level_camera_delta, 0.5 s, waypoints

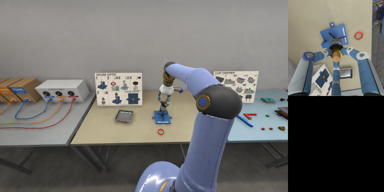R 147 464 509, 0 100 0, -73 0 -69, 25, tips 0 -21 146, 21 11 146, -15 10 146. Base. Camera 1491, 0 63 78, 100 0 0

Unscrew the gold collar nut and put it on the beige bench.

R502500498500396500485t501515493i483482489m510496496 B500500500
